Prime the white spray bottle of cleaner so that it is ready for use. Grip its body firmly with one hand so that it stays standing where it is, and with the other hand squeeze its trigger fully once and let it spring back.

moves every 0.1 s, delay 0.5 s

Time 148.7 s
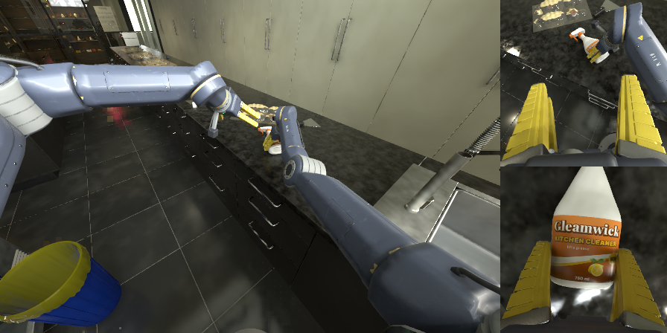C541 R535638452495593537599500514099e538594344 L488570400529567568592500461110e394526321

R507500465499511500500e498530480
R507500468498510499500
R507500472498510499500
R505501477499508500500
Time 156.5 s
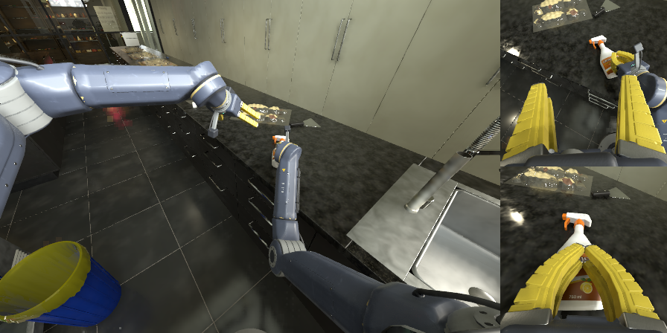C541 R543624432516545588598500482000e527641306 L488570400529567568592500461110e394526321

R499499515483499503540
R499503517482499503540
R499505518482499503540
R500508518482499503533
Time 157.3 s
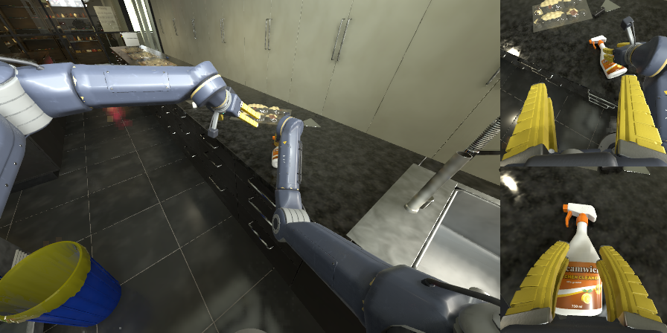C541 R543622441511575565599500484064e532619329 L488570400529567568592500461110e394526321

R500506507492499502500
R500502503496500501500
hold
R500500500
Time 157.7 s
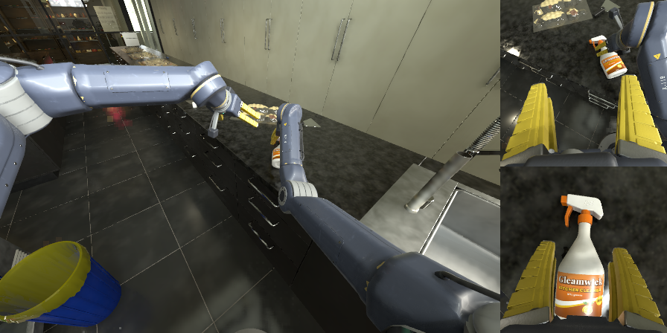C541 R543626448507589545599499485091e537601341 L488570400529567568592500461110e394526321

hold
R500502500
R500508503
R500515506
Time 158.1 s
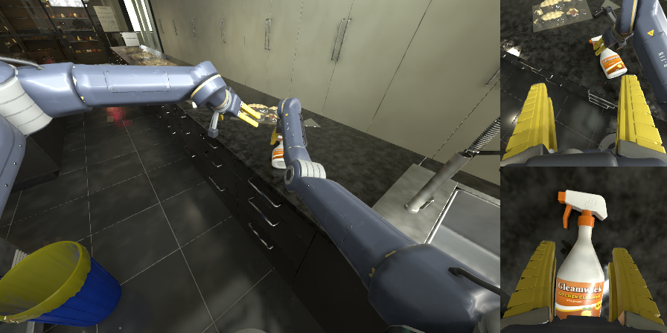C541 R543628451505593536599500485091e540592345 L488570400529567568592500461110e394526321

R500518507
R500519507
R501516506
R501512505
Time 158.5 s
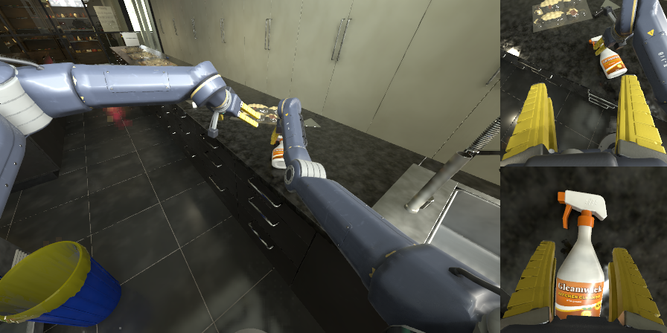C541 R543629451505593537599500485091e540593345 L488570400529567568592500461110e394526321

R501508503
R501505502
hold
hold
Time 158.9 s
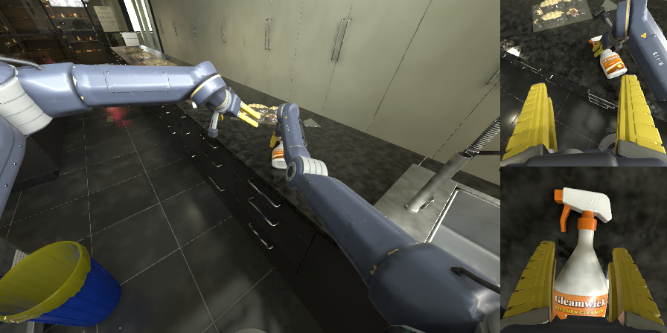C541 R543637454505593536599500485091e541589346 L488570400529567568592500461110e394526321

hold
R500501500500499500460
R500501500500500500460
R500500500500500500460
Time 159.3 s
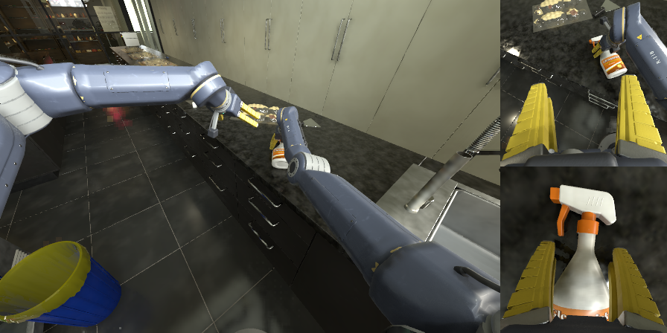C541 R544640455505593537599500485091e542588347 L488570400529567568592500461110e394526321

hold
R500500500500500500460
R500500500500500500460
R500500500500500500460
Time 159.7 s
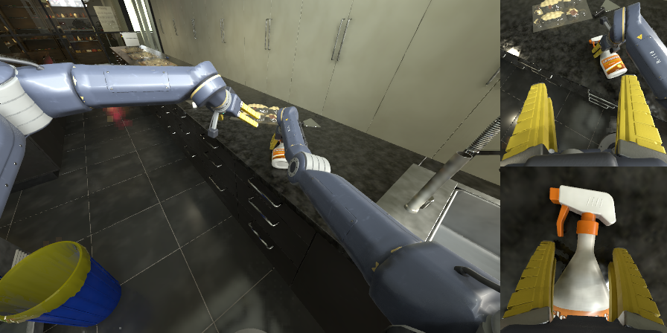C541 R544640455505593537599500486090e542588347 L488570400529567568592500461110e394526321

R500500500500500500490
R500499500500500500490
R500498499500500500490
R500498499500500500490
